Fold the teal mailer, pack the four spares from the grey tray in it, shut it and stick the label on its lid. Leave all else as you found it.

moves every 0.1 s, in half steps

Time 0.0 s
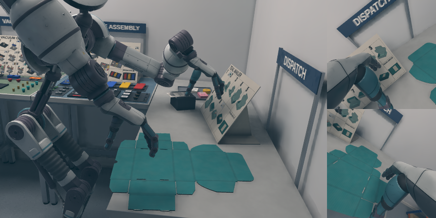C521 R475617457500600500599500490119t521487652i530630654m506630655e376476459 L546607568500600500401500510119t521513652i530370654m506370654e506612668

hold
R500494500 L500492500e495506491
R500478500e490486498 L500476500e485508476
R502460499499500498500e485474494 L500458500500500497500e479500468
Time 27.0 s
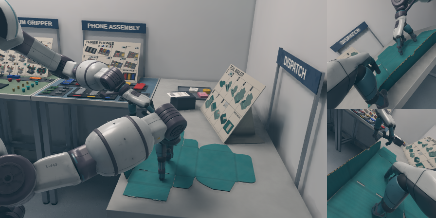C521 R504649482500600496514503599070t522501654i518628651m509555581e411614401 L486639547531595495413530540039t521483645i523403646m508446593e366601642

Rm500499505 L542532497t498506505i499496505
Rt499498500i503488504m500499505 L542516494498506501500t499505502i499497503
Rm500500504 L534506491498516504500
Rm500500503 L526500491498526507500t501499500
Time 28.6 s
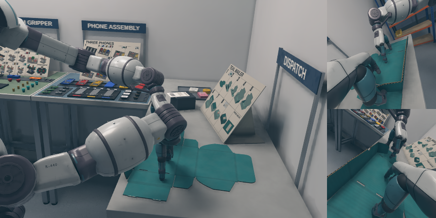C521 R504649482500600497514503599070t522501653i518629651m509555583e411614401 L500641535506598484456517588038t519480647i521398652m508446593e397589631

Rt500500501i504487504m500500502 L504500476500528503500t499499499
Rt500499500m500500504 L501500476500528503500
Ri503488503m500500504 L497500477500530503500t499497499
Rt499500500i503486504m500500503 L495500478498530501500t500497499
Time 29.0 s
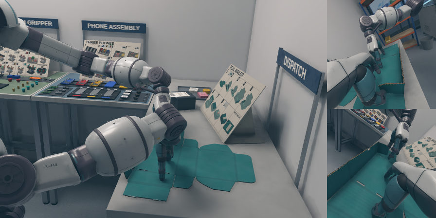C521 R504649482500600497514503599070t522501654i518629652m509555586e411614401 L499640530501598482478517596037t517479646i521398652m508446593e403590625

L495500478497528503500t499496499
Ri503487503 L494500479497528503500t500498500
L492500478498528501500t500498500e525498474
Rt500502500i504484504m500500499 L491502479498528501500t500501500e524496475
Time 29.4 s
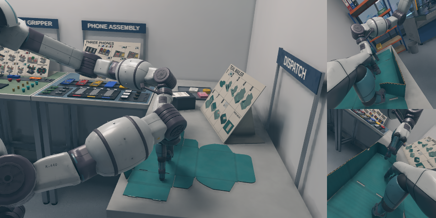C521 R504649482500600496514503599070t522501654i518628651m509555587e411614401 L497639525497598480499519598034t516476646i521398652m508446593e408591619

Ri504485504m500500498 L491502479497528500500t500501500e523500474
Rt500501500i504486504 L487504477497526500500t501500500e519504476
Rt500499500i504487504 L483504473496520501500t500499500
Ri503487504m500500501 L479506471497514500500
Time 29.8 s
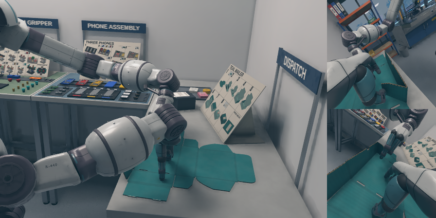C521 R504649482500600496514503599070t522501654i518629652m509555585e411614401 L493639520494597479517522596035t517477646i521398652m508446593e412592615

Ri503488503m500500502 L477508475
Ri503487503m500500503 L477510478500502497500t501501500
Rt499500500i503486503m500500501 L479510484502500496500t500501500
L486508489
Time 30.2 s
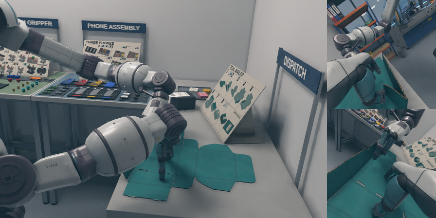C521 R504649482500600497514503599070t522501654i518628651m509554588e411614401 L487640515495598479521521595035t516477646i521398652m508446593e410593615

Ri504487504 L495506494
Rt500499500i504488504 L504488499
Rm500500501 L517444505t500499500
Rm500500502 L530410512t501499500e523456507
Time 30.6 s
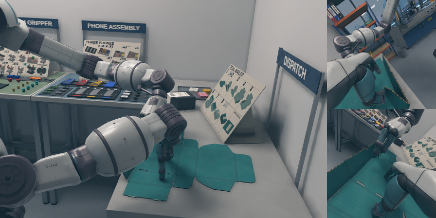C521 R504649482500600496514503599070t522501654i518629652m509554588e411614401 L487635515496598479521521596035t516478646i521398652m508446593e410592616

Rt499501500i503486504m500500501 L545412523501498502500t503502502
Rt499502500i503485504m500500498 L560438539503496500500t504506503
Rt500502500i504484504m500500496 L577478553506492501500t503507503
Ri504484504m500500496 L587508563506490501500
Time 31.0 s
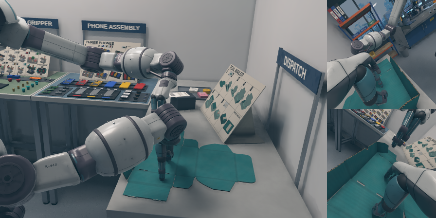C521 R504649482500600496514504599070t521501654i518629652m509555587e411614401 L496621521497598481519520596039t519481648i521398652m508446593e416583615

Rm500500497 L590520569506490501500t501502501e526478479
L590522569506492498500t501501500e531476475
Rt500501500i504485503 L590528563506492498500t501501500e533478465
Ri503486503 L584542553507492499500e537486454
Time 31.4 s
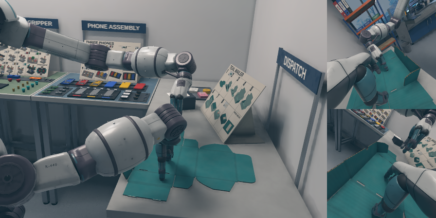C521 R504649482500600497514503599070t522501653i518628652m509555584e411614401 L517625537498599484511517598042t521485649i521398652m508446593e423579609

Rt499500500m500500501 L577556538e539490443
Ri503487503m500500502 L570568523e541494430
Rt500499500m500500503 L565574514e544492418
Ri504488504m500500503 L556566509503498497500e541488415
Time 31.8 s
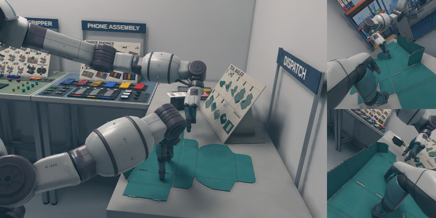C521 R504649482500600497514503599071t521500653i518628651m509554586e411614401 L531637544498599485510515598043t521485650i521398652m508446593e432577594

Rm500500503 L534542503e524490447
Rm500500503 Le507496484
Rt499498500i502488503
Rm500500502
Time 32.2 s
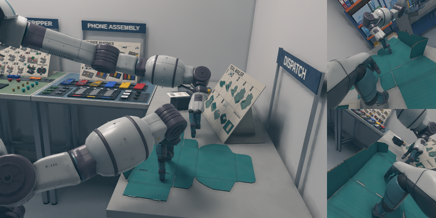C521 R504649482500600497514503599071t522501654i519629652m509554589e411613401 L535642544498599486509515599043t521485650i521398652m508446593e435576586

Rt500499500i503487503m500500501 L506508501t500499498i500501497
Rt500502500i503486504m500500499 L503514497t502495491i502505491
Rm500500497 L500520497t503491484i503507486
Rm500500496 L500522500t502492488i502506490
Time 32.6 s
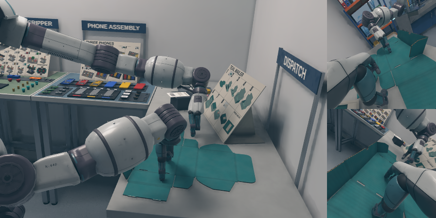C521 R504649482500600497514503599071t521500653i518629652m509554589e411613401 L535644544499599486509514599034t523479640i523405642m508446593e435577586

L502524499500502500500t501497493i501504493
Rt500501500 L503536497t500501501i499500500
L503548495t500497501i500504500m500500498
Rm500500501 L503548495t500500499i500501499m500500501
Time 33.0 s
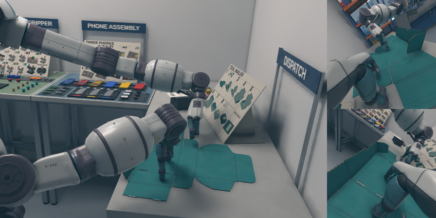C521 R504649482500600497514503599071t521500653i518629652m509554586e410613401 L535650544499599486510514599029t524476635i524408637m508446592e435579583

Ri504487503 L502536493t500501500i500499500m500500501
Rt500500501 L501520489t500495499i500504499m500500499
Rm500500501 L500514484t500499500i500501499m501500500
Rt500499500i503488504m500500502 L500514484t500499499m500500501
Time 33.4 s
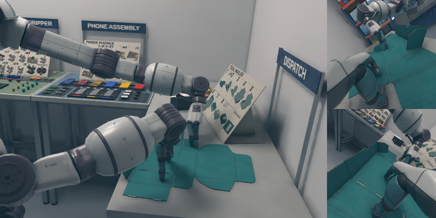C521 R504649482500600496514503599071t521500654i518629651m509554587e411613401 L534654541499599486510514599024t524473633i525411636m509446592e435580580

Rt500501500i503486504 L501510486m500500501
Rt500505500i503483504m500500499 L501510486498500501500
Rt500509500i504479504m500500496 L501506486t501499500
L500498487494500502500
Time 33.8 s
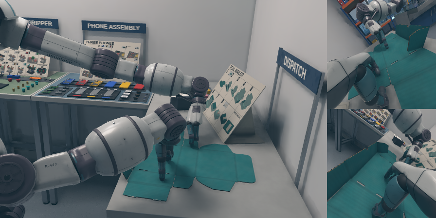C521 R504649482500600497514503599070t521501654i518627652m509554587e410613401 L534653540499599487509513599028t523476634i525410635m509446593e435580581

Rt500507501i504481504m500500496 L500488487490500503500
Rt500502501i503485504m500500496 L501480489488500502500
Rt500500501i503487503 L501476486490500500500t502497498
Rt500499500i503489503m500501499 L499478483490500500500t502496498
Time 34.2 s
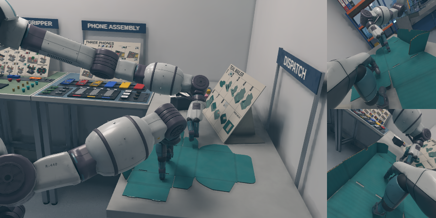C521 R504649482500600497514503599066t522503654i518625653m509554582e411613401 L534649539498598480509520598028t523476635i525410635m509446593e434581583

Rm500500502 L501484486491502502500t502496497
Rt500502500i503487503m500500502 L505500506497502503500t503495497
Rm500500499 L511514522504500502500
Rt500501500 L511524522508498501500
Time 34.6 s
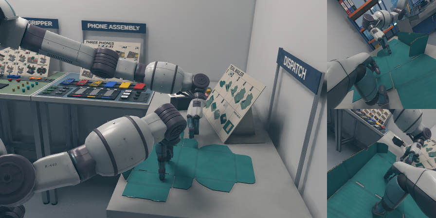C521 R504649482500600497514503599066t522503654i518625653m509555583e411613401 L534647540498597478510522597024t525472632i525410635m509446593e435580582

Rt499500500i503487503m500500499 L509528511510500500500t499501501e504496499
Rt500499500i503488503m500500501 L505536503510500500500t498502502e503502497
Rm500500502 L504534499510500500500e499506496
Rt500498500i503489503m500500502 L502520490e496506498
